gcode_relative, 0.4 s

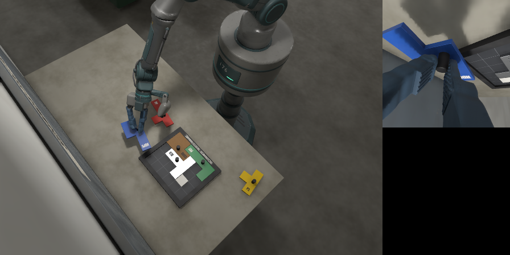R 661 -32 104, 51 36 -78, -56 83 3, 14. Base. Camera 878 430 1103, -35 -29 -89, -74 67 7

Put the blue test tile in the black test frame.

G91 G1 X-7.8 Y66.6 Z6.8 A0.4 B0.1 C-15.6 S0.8
